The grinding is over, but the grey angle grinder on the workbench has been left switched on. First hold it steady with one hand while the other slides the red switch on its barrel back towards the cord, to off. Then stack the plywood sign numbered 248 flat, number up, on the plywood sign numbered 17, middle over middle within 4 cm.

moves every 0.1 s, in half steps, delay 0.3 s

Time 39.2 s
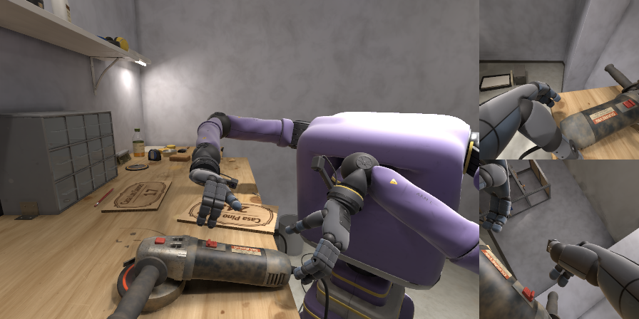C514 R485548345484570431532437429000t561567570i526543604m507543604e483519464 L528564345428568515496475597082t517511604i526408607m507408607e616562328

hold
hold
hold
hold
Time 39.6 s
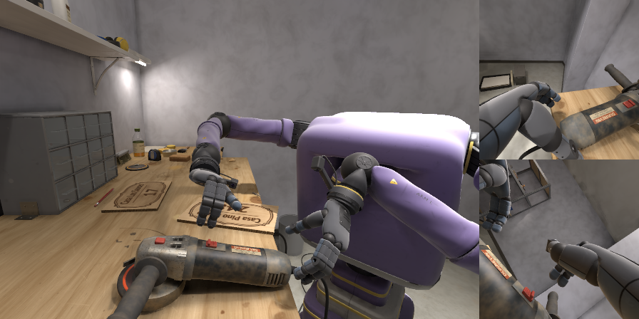C514 R485548345484570431532437429000t561567570i526543604m507543604e483519464 L528564345428568515496475597082t517511604i526408607m507408607e616562328

hold
hold
hold
hold
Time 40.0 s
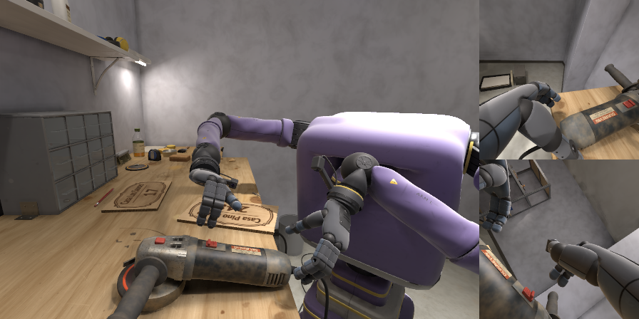C514 R485548345484570431532437429000t561567570i526543604m507543604e483519464 L528564345428568515496475597082t517511604i526408607m507408607e616562328

hold
hold
hold
hold
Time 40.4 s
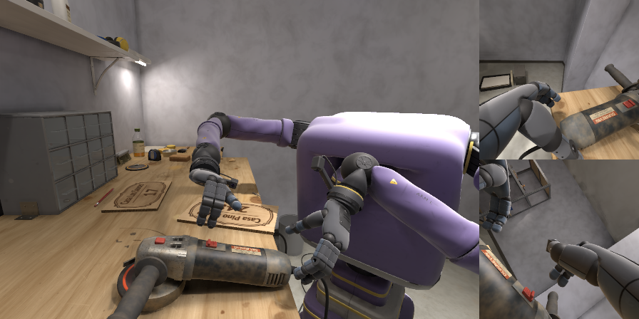C514 R485548345484570431532437429000t561567570i526543604m507543604e483519464 L528564345428568515496475597082t517511604i526408607m507408607e616562328

hold
hold
hold
hold
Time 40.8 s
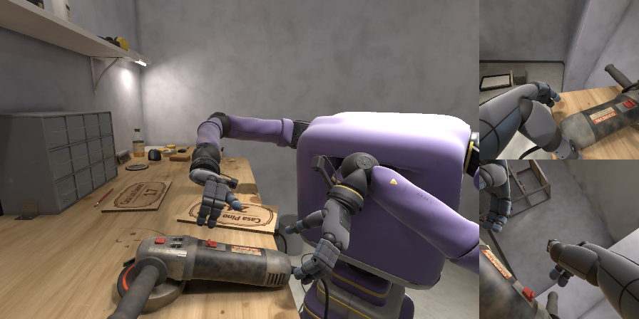C514 R485548345484570431532437429000t561567570i526543604m507543604e483519464 L528564345428568515496475597082t517511604i526408607m507408607e616562328

hold
hold
hold
hold
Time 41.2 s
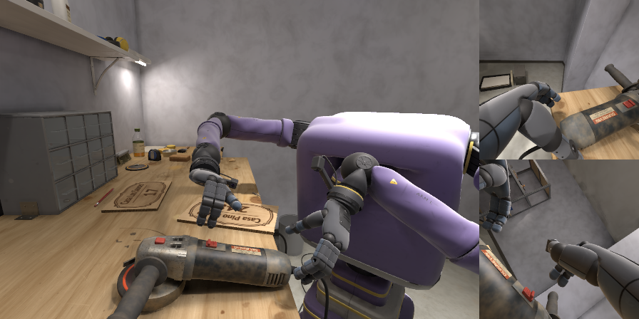C514 R485548345484570431532437429000t561567570i526543604m507543604e483519464 L528564345428568515496475597082t517511604i526408607m507408607e616562328

hold
hold
hold
hold
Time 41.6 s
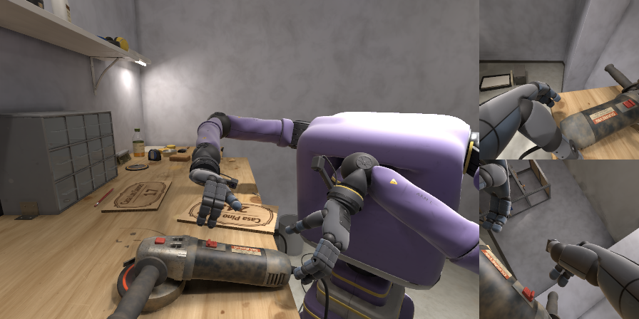C514 R485548345484570431532437429000t561567570i526543604m507543604e483519464 L528564345428568515496475597082t517511604i526408607m507408607e616562328

hold
hold
hold
hold
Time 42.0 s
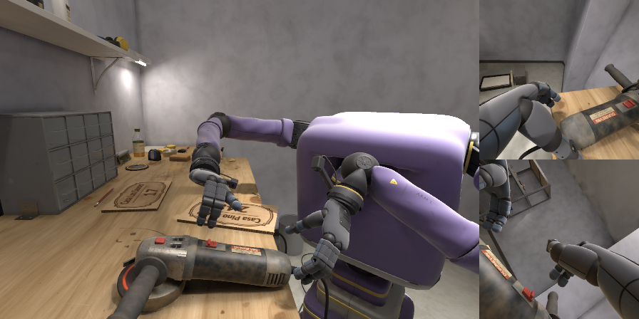C514 R485548345484570431532437429000t561567570i526543604m507543604e483519464 L528564345428568515496475597082t517511604i526408607m507408607e616562328

hold
hold
hold
hold
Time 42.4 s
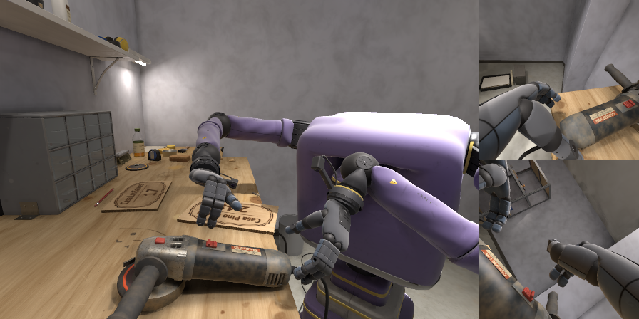C514 R485548345484570431532437429000t561567570i526543604m507543604e483519464 L528564345428568515496475597082t517511604i526408607m507408607e616562328

hold
hold
hold
hold
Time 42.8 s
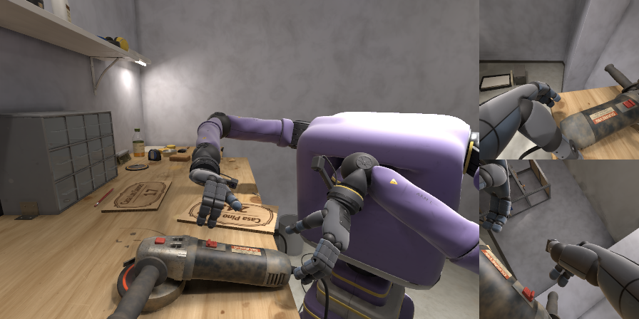C514 R485548345484570431532437429000t561567570i526543604m507543604e483519464 L528564345428568515496475597082t517511604i526408607m507408607e616562328

hold
hold
hold
hold
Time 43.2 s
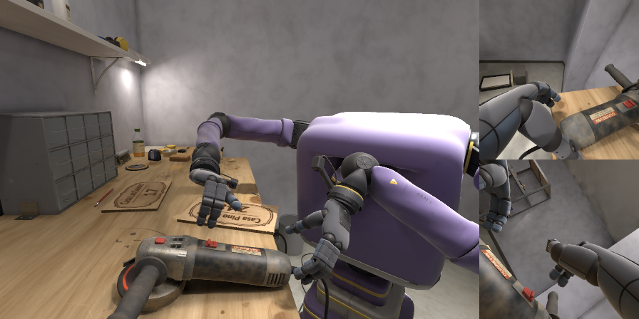C514 R485548345484570431532437429000t561567570i526543604m507543604e483519464 L528564345428568515496475597082t517511604i526408607m507408607e616562328

hold
hold
hold
hold
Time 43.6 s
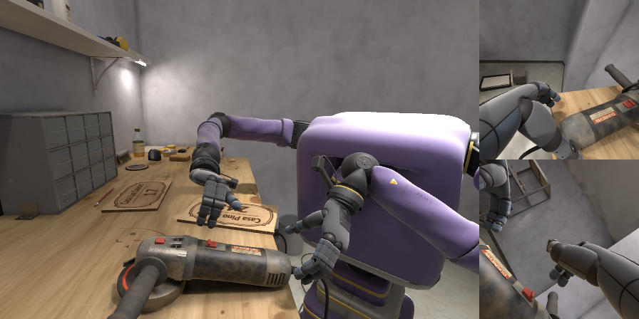C514 R485548345484570431532437429000t561567570i526543604m507543604e483519464 L528564345428568515496475597082t517511604i526408607m507408607e616562328

hold
hold
hold
hold
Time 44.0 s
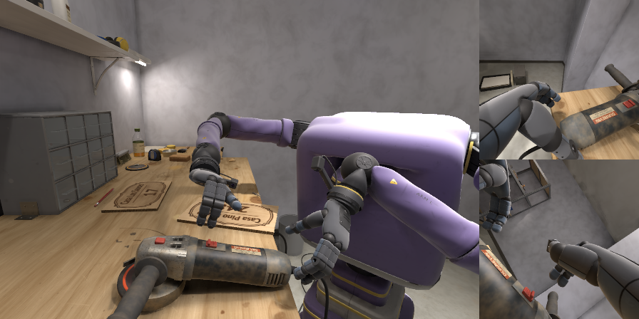C514 R485548345484570431532437429000t561567570i526543604m507543604e483519464 L528564345428568515496475597082t517511604i526408607m507408607e616562328

hold
hold
hold
hold
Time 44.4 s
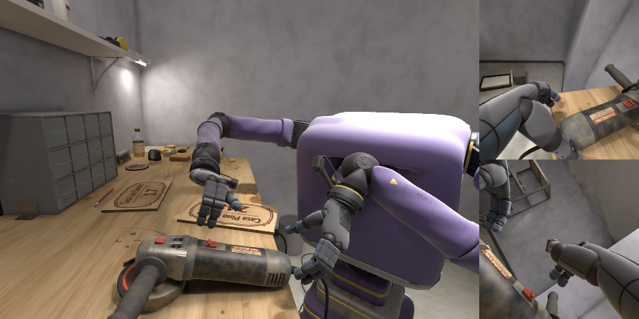C514 R485548345484570431532437429000t561567570i526543604m507543604e483519464 L528564345428568515496475597082t517511604i526408607m507408607e616562328

hold
hold
hold
hold
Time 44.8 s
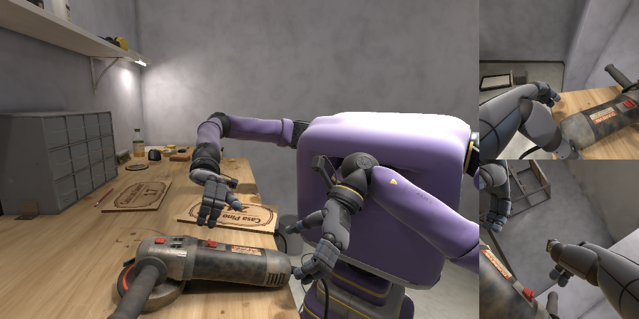C514 R485548345484570431532437429000t561567570i526543604m507543604e483519464 L528564345428568515496475597082t517511604i526408607m507408607e616562328

hold
hold
hold
hold
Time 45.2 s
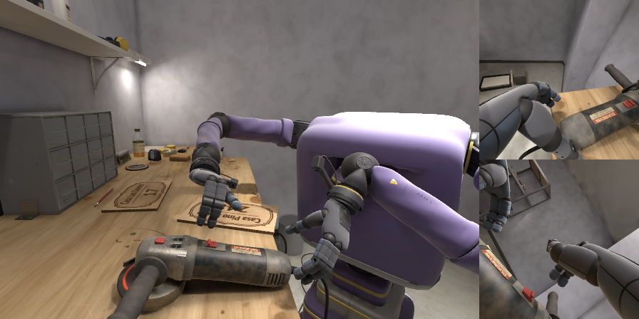C514 R485548345484570431532437429000t561567570i526543604m507543604e483519464 L528564345428568515496475597082t517511604i526408607m507408607e616562328

hold
hold
hold
hold
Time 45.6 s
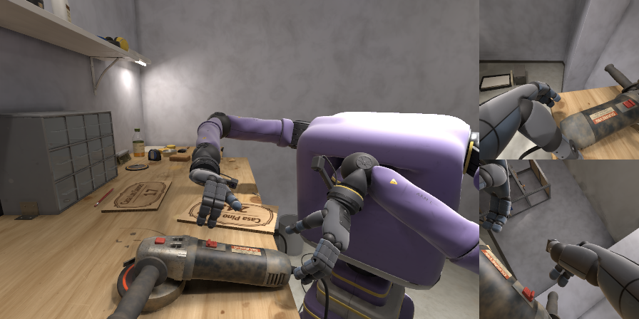C514 R485548345484570431532437429000t561567570i526543604m507543604e483519464 L528564345428568515496475597082t517511604i526408607m507408607e616562328

hold
hold
hold
hold
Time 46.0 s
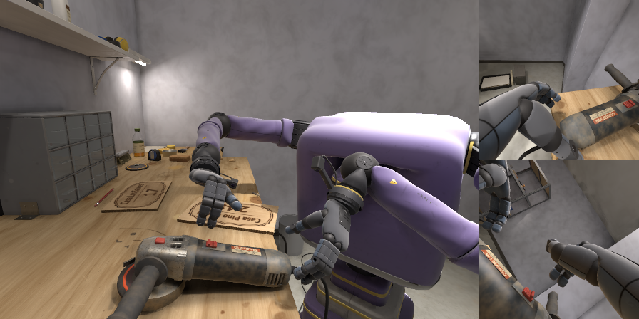C514 R485548345484570431532437429000t561567570i526543604m507543604e483519464 L528564345428568515496475597082t517511604i526408607m507408607e616562328

hold
hold
hold
L490506503
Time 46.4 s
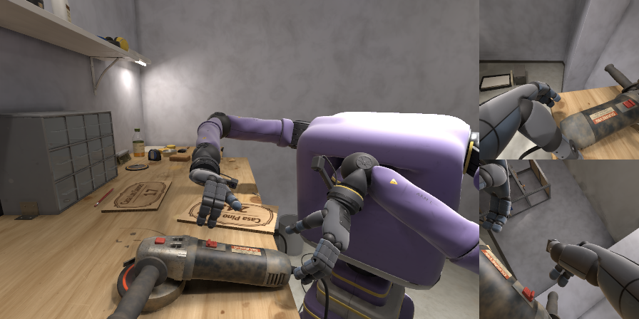C514 R485548345484570431532437429000t561567570i526543604m507543604e483519464 L528564345428568515496475597082t517511604i526408607m507408607e616562328

L479516505e488498509
L468526508500498500500e483502513
L463530510
L464532511
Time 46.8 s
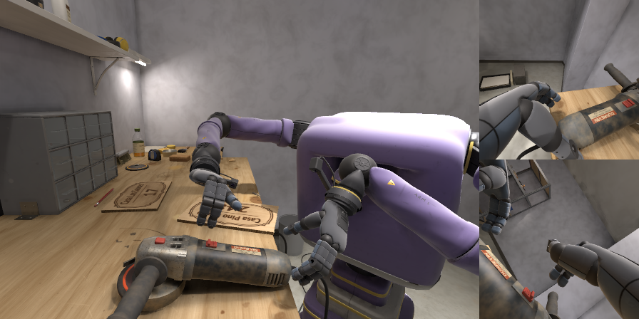C514 R485548345484570431532437429000t561567570i526543604m507543604e483519464 L526566346428568515496475597082t517511604i526408607m507408607e615562328

L471524509
L481518506
L489512502
L496506501
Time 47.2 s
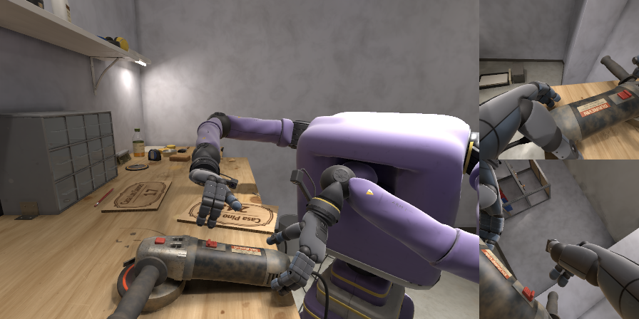C514 R485548345484570431532437429000t561567570i526543604m507543604e483519464 L518572347428568514495475597082t517511604i526408607m507408607e611563332

L499500502
hold
hold
hold
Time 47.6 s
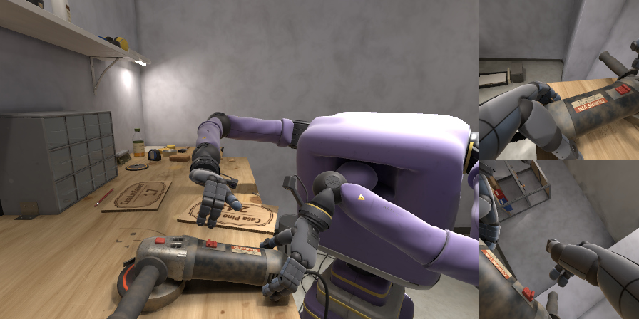C514 R485548345484570431532437429000t561567570i526543604m507543604e483519464 L515575348428568514495475597082t517511604i526408607m507408607e609564334

hold
hold
hold
R499502502 Lt500489501i500512500m500512500
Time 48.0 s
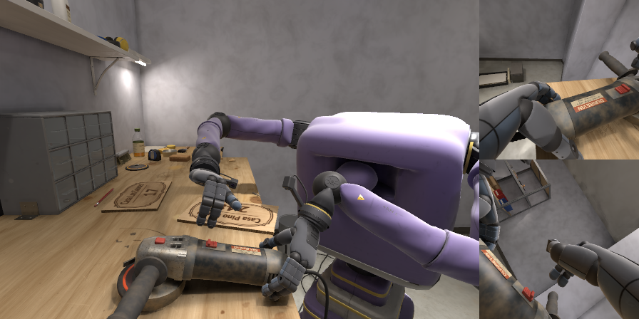C514 R485548345484570431532437429000t561567570i526543604m507543604e483519464 L515575348428568514495475597082t517511604i526408607m507408607e609564334

R494506504
R488512504 Lt500487501i500511500m500511500
R485514505 Lt500488500i500511500m500511500
R487514506 Lt500495500i500503500m500502500
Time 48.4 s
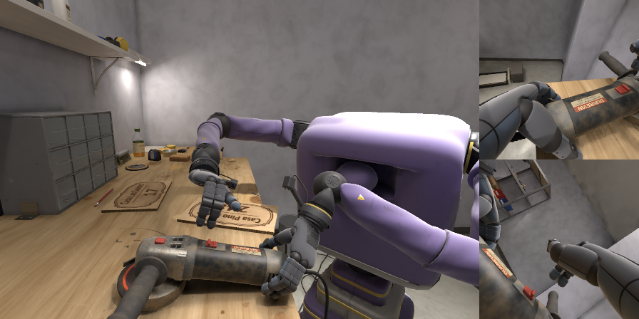C514 R484548345484570431532437429000t561567570i526543604m507543604e483519464 L515575348428568514495475597075t517505605i526414607m507414607e609564334

R490510505 Lt500487500i500509499m500504500
R492506504502498501500 Lt501475498i500516498m500508499
R495502502 Lt502469496i500521496m500511499
R500498500500500500500
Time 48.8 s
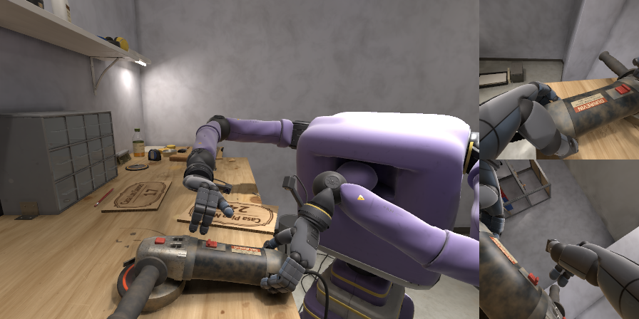C514 R481552346484570431532437429000t561567570i526543604m507543604e483521465 L515575348428568514495475597059t517497606i526422607m507422607e609564334

R504498501 Lt502469495i500523496m500513499
hold
hold
hold
